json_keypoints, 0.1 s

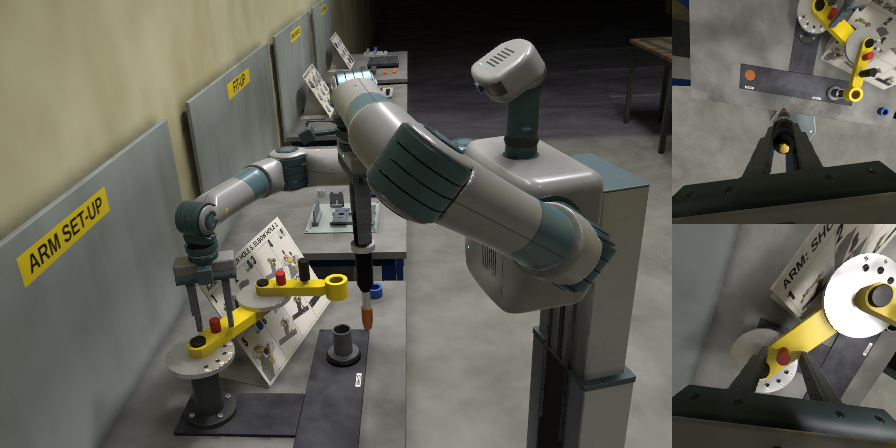R 700 -151 223, 0 0 -100, -100 3 0, 58. L 395 67 496, 0 0 -100, 1 -100 0, 32. Base. Camera 605 1089 985, -14 -90 -41, -98 19 -7
{"right": {"points": [699.7, -150.5, 343.1, 738.6, -151.9, 223.1, 660.5, -149.6, 223.2]}, "left": {"points": [394.7, 67.4, 615.7, 394.7, 41.0, 495.8, 394.4, 92.6, 495.6]}, "base": [0.0, 0.0, 0.000]}

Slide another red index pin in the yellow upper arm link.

{"right": {"points": [700.3, -151.9, 354.5, 751.8, -152.8, 234.3, 648.3, -149.7, 234.6]}, "left": {"points": [394.8, 67.4, 617.6, 394.9, 47.7, 497.7, 394.7, 85.7, 497.5]}, "base": [0.2, 0.1, 0.000]}
